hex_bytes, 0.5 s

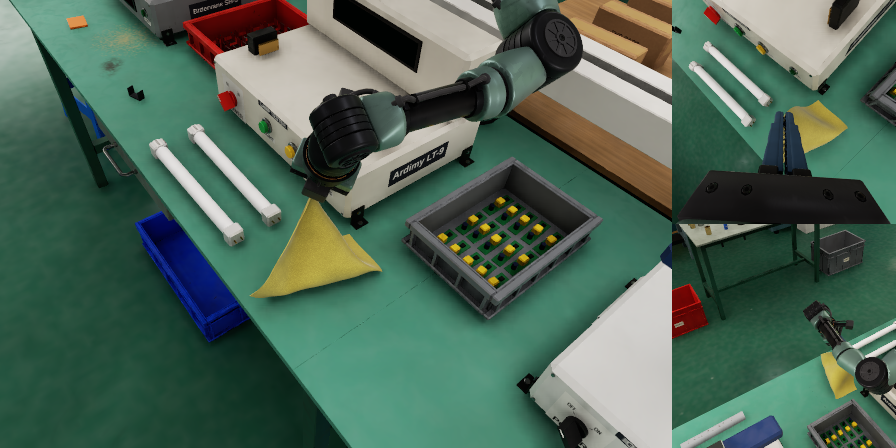R -8 543 547, -13 86 50, 93 28 -24, 2. Camera 696, 4 75 66, 100 -5 0

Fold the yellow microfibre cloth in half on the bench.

7598F16E47DF83679FFFF
